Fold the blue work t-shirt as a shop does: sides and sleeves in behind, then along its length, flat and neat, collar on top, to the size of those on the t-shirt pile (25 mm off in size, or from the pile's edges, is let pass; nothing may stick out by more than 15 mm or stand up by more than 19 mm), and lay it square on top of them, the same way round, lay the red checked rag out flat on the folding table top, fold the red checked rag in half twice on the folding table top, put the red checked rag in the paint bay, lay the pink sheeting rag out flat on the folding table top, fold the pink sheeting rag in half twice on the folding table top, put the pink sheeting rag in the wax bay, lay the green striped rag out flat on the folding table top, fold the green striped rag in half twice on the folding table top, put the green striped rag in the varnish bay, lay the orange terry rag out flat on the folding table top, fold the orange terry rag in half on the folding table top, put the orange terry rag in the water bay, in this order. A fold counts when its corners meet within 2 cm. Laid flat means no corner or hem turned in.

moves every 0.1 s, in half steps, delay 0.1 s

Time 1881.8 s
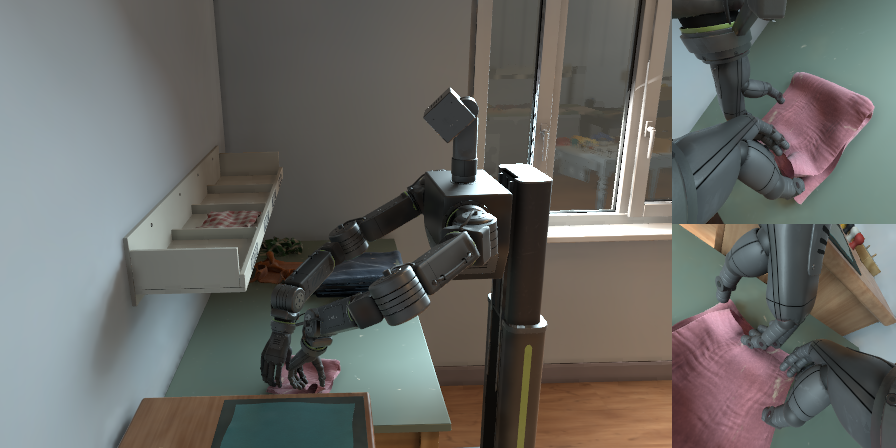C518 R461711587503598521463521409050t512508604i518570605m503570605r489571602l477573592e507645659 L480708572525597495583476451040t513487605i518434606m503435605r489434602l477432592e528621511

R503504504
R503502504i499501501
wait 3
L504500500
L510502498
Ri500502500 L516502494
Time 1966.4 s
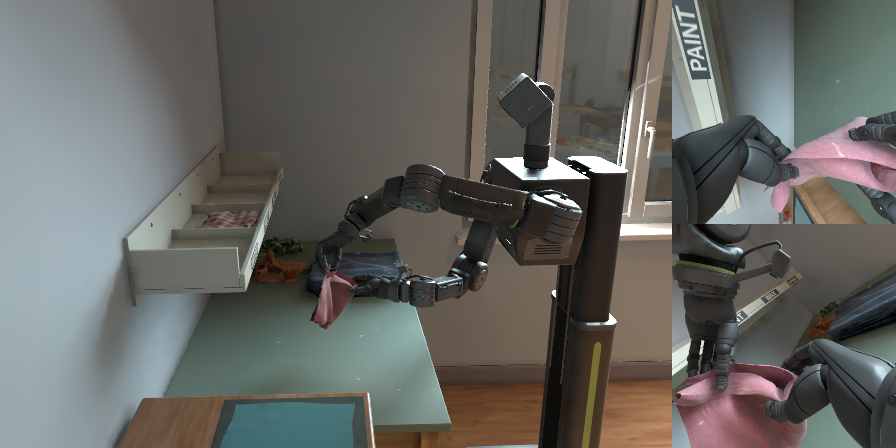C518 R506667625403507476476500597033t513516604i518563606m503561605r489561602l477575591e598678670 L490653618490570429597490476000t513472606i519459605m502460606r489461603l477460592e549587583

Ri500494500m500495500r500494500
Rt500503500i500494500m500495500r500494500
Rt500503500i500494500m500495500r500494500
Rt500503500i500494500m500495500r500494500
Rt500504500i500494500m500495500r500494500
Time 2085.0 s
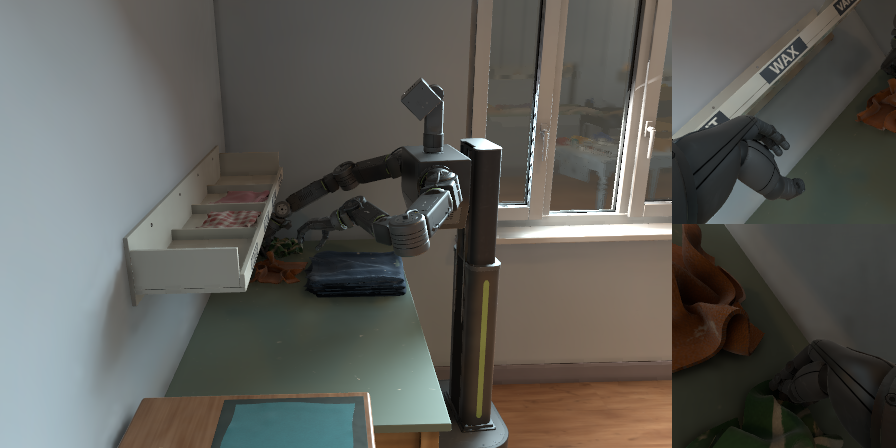C518 R423713812500600500408500462000t512545601i520537604m503535604r489539603l477539592e510635824 L476656685459591511588542477040t513488605i518435606m503435605r490434602l477432592e544623604

R504472500
R503470499
R503474499
R504480497
hold
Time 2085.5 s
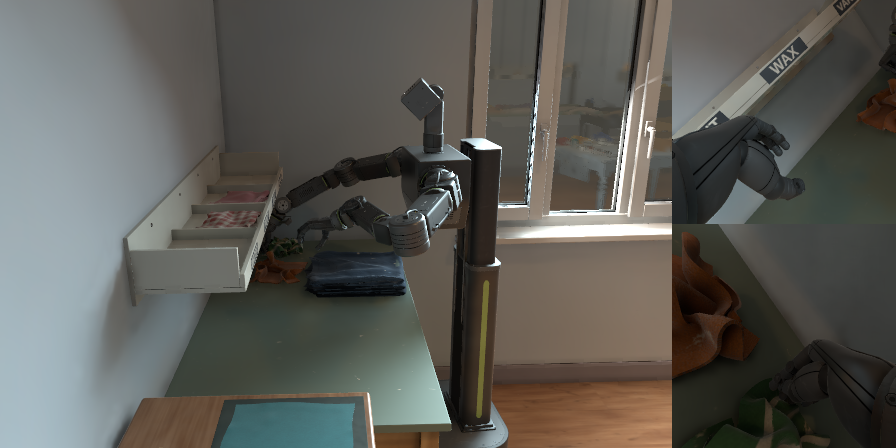C518 R424708812500600500408500462000t512545601i520537604m503535604r489538603l477539592e511632826 L476656685459591511588542477040t513488605i518435606m503435605r490434602l477432592e544623604

hold
Rt500491504i497505502m500506502r500504500l500504500
hold
Rm500506501
hold
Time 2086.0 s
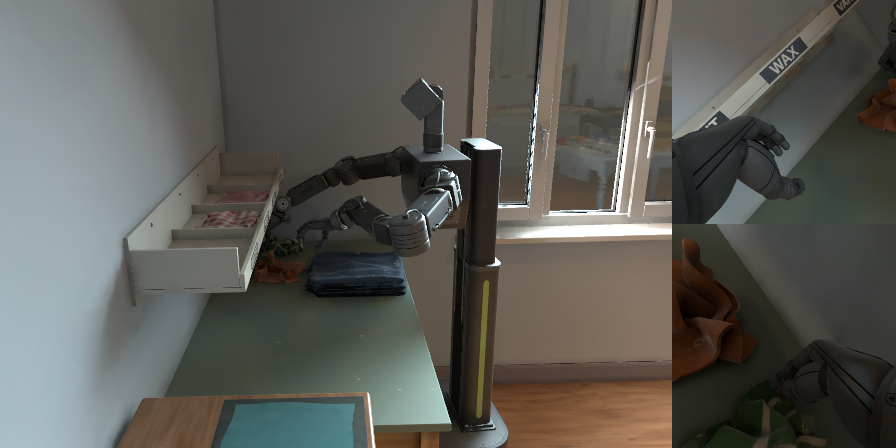C518 R424707812500600500408500461000t512544602i518542606m503538604r489542602l477543592e511631826 L476656685459591511588542477040t513488605i518435606m503435605r490434602l477432592e544623604

Rt501495502i499498500m500503501
Rt501498500i499496498m500502500
Rt501497501m500502501
Rt501495501i499497499
Rt502502499i499495498m500501500
hold
Rt502505498i499493497m501500500
hold
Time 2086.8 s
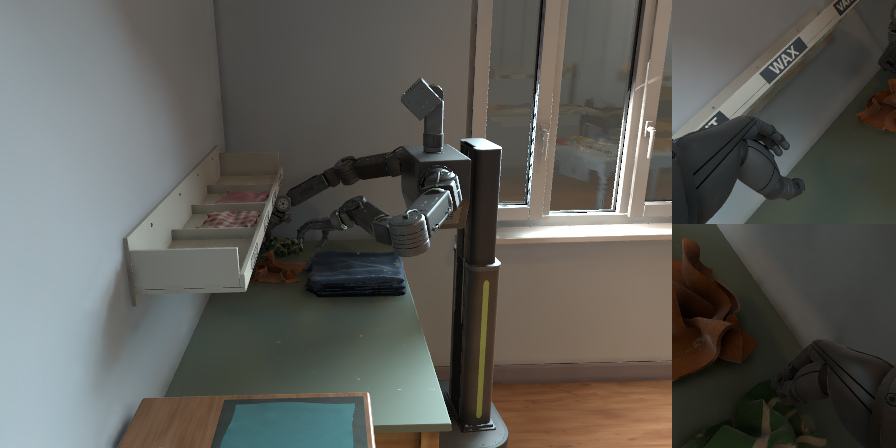C518 R424707812500600500408500462000t512544602i519541605m504538603r489542603l477543592e511631826 L476656685459591511588542477040t513488605i518435606m503435605r490434602l477432592e544623604

Ri499494498m500501501
Rt501502499i499496498
hold
Rt501500500m500502501
Rt502502500
hold
Rt501501500
Rt501497501i499499499m500502501
Rt501496502m500503502
Rt501497501m500502501
hold
Rt501495502i499500500m500503502
Rt501498500i499498499m500502501
Rt501500500i499497499
hold
Rt502504499i499494498m500501501
hold
R503496499500502500500t501499500i499498499m500504501r500503500l499503500
Rt501487502i500507501m499513502r500507500l499509500
R504494502501506498500t501477503i500517502m499518503r500515500l499516500
R504494502501508498500t501475503i499517500m499520502r500512500l500514500
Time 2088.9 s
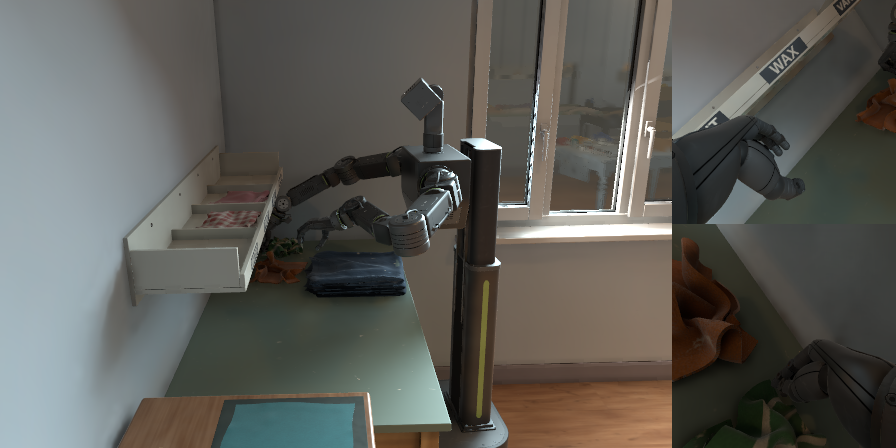C518 R424707812500600500407500462000t512544601i519543605m503541603r489547602l476548592e511631827 L476656685459591511588542477040t513488605i518435606m503435605r490434602l477432592e544623604

R506492501501512498500i499514500
R506492501502514496500i499506499m501507500r500505500l501505499
R508490502502514496500m501502500
R508492502502514496500
R508502502501512498500
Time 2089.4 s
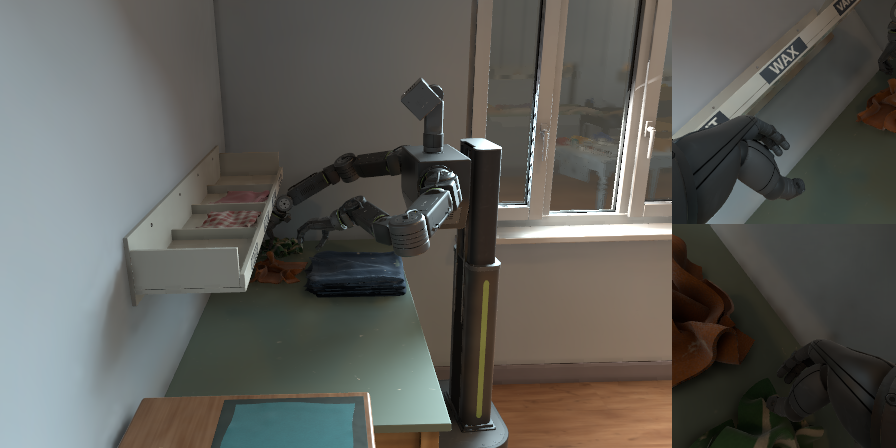C518 R425706813503600501404503471028t513519604i518560606m503560605r489559603l477562591e511627828 L476656685459591511588542477040t513488605i518435606m503435605r490434602l477432592e544623604

R505516503501508498500
R504526502
R502528501
R502526501
R503518499
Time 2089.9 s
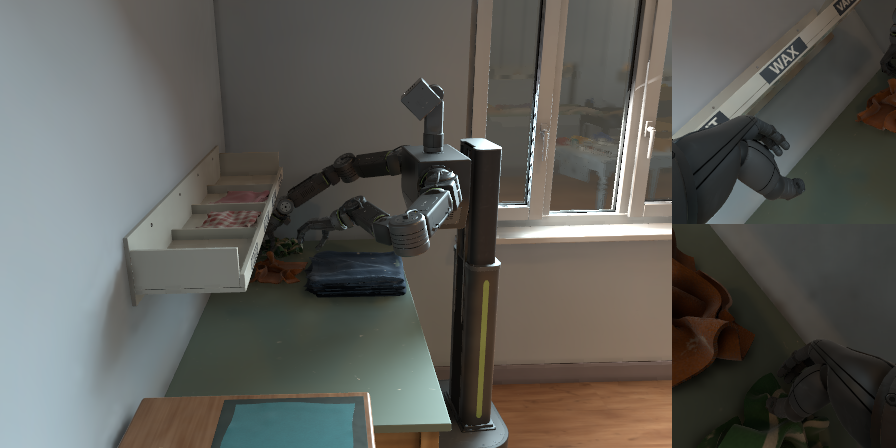C518 R425710813504600501403504475028t513519604i518560606m503559605r489560603l477562591e511630826 L476656685459591511588542477040t513488605i518435606m503435605r490434602l477432592e544623604

R503512499
hold
hold
hold
hold
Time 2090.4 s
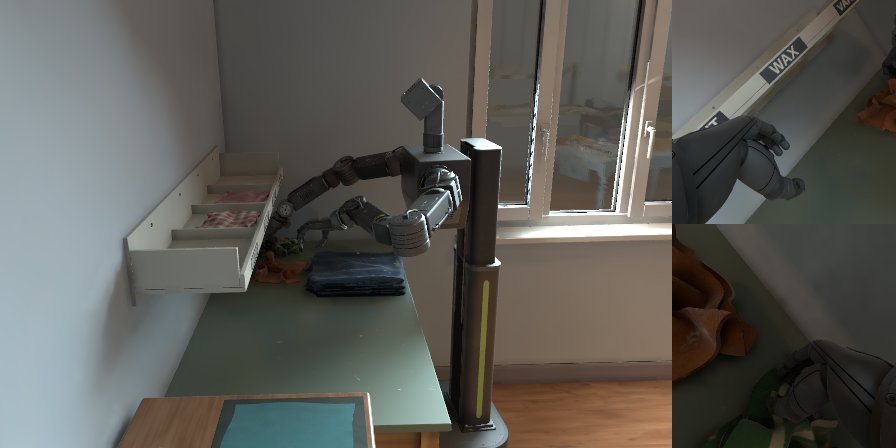C518 R425712813504600501403504475028t513519604i518560606m503559605r489560603l477562591e510631825 L476656685459591511588542477040t513488605i518435606m503435605r490434602l477432592e544623604

hold
R503502499
R503504499
R503506499
R503506499
R503508499
hold
